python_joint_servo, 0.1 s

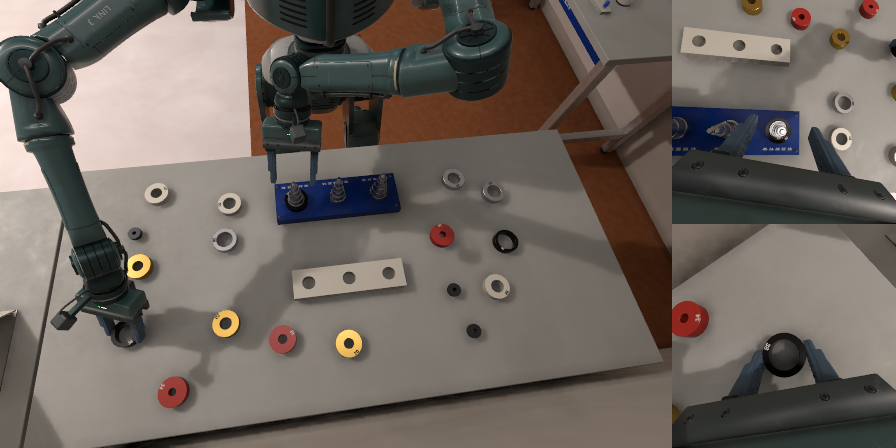R joints 84 52 -123 65 -104 30 51, 597 -475 16, 48 -16 -86, -34 -94 -2, 54. L joints 97 -6 -109 113 -120 79 116, 342 -98 141, 48 -10 -87, -17 -98 1, 71. Torso joints 464. Base. Camera 729 -79 787, -39 8 -92, 13 99 3
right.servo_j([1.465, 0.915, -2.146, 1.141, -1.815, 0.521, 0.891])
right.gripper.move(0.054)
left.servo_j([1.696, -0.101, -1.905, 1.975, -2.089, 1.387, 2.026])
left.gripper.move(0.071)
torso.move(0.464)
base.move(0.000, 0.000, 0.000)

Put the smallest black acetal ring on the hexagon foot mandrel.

right.servo_j([1.520, 0.956, -2.146, 1.231, -1.858, 0.566, 0.916])
right.gripper.move(0.044)
left.servo_j([1.705, -0.034, -1.916, 2.019, -2.102, 1.375, 2.017])
